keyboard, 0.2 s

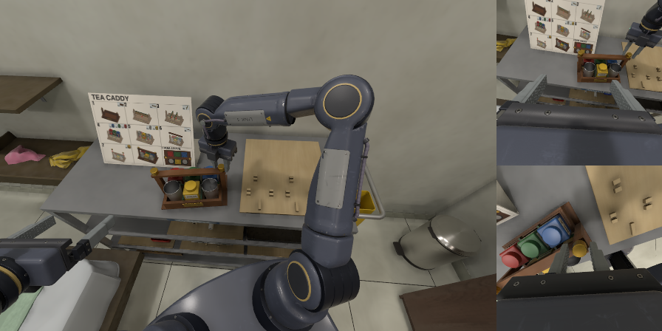R -95 536 437, 0 100 0, 93 0 -37, 35. L -333 369 158, 0 53 85, 100 0 0, 110. Base. Camera 691, 0 77 63, 100 0 0

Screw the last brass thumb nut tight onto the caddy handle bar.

R> d1 q22
